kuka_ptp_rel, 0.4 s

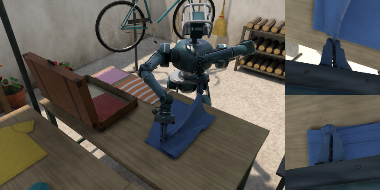R joints 95 23 -104 57 -107 55 -107, 729 -203 81, 60 -6 -80, -42 -87 -26, 4. L joints 125 15 -107 107 108 -82 50, 399 31 167, 22 15 -96, -55 -80 -25, 4. Torso joints 249. Base. Camera 1687 -199 1013, -82 -10 -56, -10 99 -2

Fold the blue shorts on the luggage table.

R: PTP_REL {A1 -0.03, A2 -0.04, A3 0.01, A4 -0.09, A5 0.03, A6 -0.02, A7 -0.06}
R: GRIP(1.0)
L: GRIP(0.3)
SET_base({forward -27.8, left -38.3, turn_left -0.05})
